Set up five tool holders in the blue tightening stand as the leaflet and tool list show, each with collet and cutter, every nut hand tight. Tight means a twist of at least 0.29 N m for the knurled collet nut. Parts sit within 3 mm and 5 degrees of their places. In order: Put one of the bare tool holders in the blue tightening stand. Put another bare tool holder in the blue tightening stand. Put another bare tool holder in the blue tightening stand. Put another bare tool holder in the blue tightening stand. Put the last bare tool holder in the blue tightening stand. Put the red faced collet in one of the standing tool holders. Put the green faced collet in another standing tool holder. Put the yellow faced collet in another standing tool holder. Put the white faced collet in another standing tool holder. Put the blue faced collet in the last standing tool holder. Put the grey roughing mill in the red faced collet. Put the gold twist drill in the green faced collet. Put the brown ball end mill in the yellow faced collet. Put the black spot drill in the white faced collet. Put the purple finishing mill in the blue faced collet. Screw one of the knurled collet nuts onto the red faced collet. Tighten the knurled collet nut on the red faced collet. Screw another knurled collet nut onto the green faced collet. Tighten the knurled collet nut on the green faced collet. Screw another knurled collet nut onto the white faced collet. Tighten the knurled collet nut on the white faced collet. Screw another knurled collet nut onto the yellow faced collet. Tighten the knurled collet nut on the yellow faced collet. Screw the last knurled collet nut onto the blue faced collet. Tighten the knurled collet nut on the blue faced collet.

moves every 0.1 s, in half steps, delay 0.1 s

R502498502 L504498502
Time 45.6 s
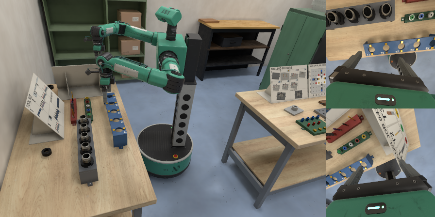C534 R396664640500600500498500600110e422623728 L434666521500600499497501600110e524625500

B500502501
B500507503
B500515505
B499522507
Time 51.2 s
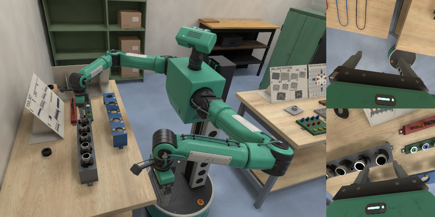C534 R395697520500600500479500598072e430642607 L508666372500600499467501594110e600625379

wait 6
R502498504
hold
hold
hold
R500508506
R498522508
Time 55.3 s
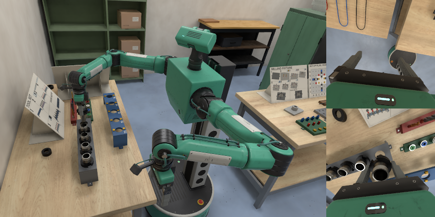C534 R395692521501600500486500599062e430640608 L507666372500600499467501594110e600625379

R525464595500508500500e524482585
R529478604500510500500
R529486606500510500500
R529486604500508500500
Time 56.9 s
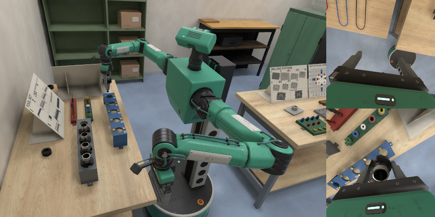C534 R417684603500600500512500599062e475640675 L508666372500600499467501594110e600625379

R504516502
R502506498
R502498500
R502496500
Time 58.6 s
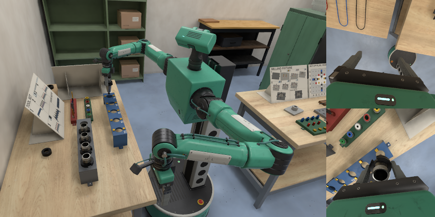C534 R418690605500600500513500599062e477641677 L507666372500600499467501594110e600625379

R506544498
R506562496
R504572498
R504566498
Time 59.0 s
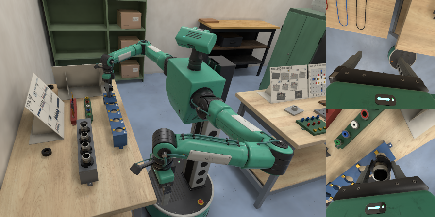C534 R418703605500600500513500599062e477643677 L507666372500600499467501594110e600625379

R504548500
R504528500
R502514500
R502510500
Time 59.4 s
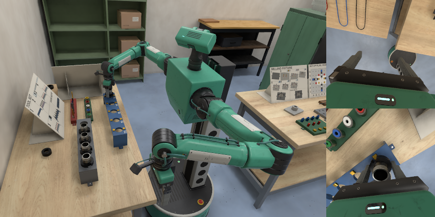C534 R418714605500600500513500599062e476645676 L507666372500600499467501594110e600625379

R504502498498500500500
hold
hold
hold
R502498500
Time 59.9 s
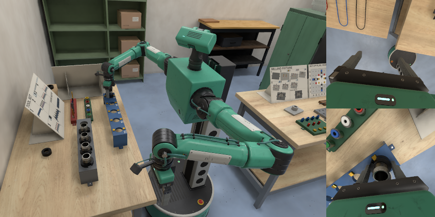C534 R418715605499600500514500599062e476645676 L508666372500600499467501594110e599625379

R500496502
R500496502500492500500
R500496500500486500500
R502496498500484500500
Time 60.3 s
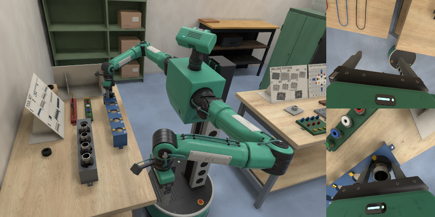C534 R418715605500600500512500599062e477646676 L508666372500600499467501594110e600625379

R504496496500486500500
R504494494500492500500
R504494492500498500500
R504494492500506500500
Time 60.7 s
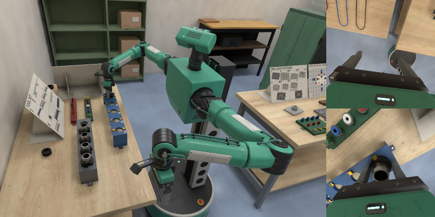C534 R418715605500600500508500600062e476646676 L507666372500600499467501594110e599625379

R504494492498512500500
R504494492498516500500
R504492494498516500500
R504492494498514500500
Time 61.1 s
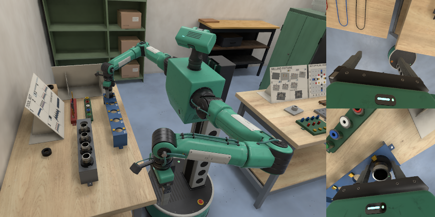C534 R418715605500600501517499599062e476646676 L507666372500600499467501594110e599625379

R504492496498510500500
R502492498498504500500
R502492500498500500500
R502494498498494500500
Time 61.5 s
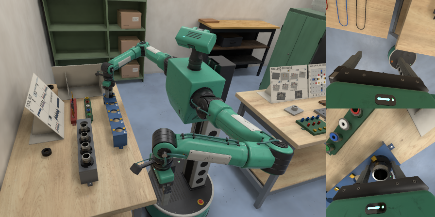C534 R418715605500600500520500598062e476646676 L508666372500600499467501594110e600625379

R504494496500488500500
R504494496500490500500
R504502496498494500511
hold
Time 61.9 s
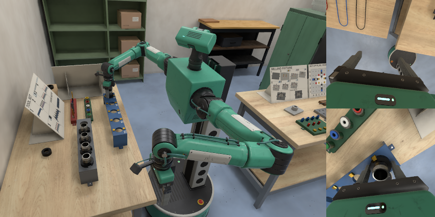C534 R418715605500600500516500599062e476646676 L507666372500600499467501594110e600625379

hold
R502500500
hold
hold
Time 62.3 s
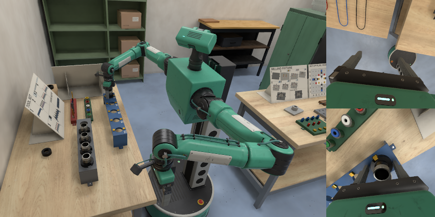C534 R418715604500600500514500599073e476646676 L508666372500600499467501594110e600625379

hold
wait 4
R500498502
hold
hold
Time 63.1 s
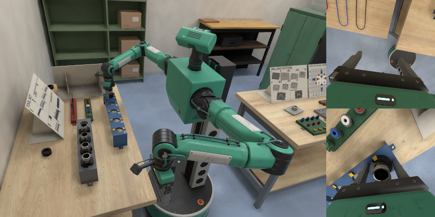C534 R418716605500600500514500599073e476646676 L508666372500600499467501594110e599625379

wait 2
R502496500
R502482502
R502464502
R502434500
R500412492502502500500e492482498
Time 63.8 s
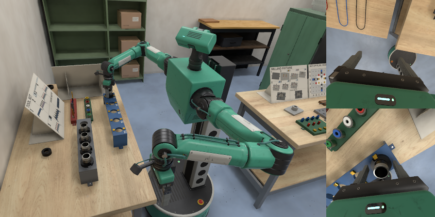C534 R418712605500600499514501599073e477645677 L508666372500600499467501594110e599625379

R496420462502504500500e467480480 Le496496500
R490442427500506500500
R485470405500506500500
R483488395500506500500
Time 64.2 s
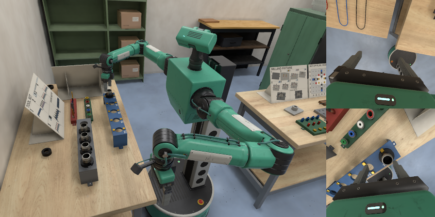C534 R417696596500600500516500599073e471642673 L508666372500600499467501594110e599625379

R483498393500508500500
R483496393500508500500
R483494393498506500500e428492416
R483496393498506502500
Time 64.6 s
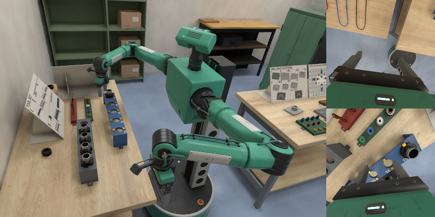C534 R413695573500600501522499598073e453642657 L507666372500600499467501594110e599625379

R483496393500506502500
R485498391500506500500
R485496393498506500500
R483496393498506500500
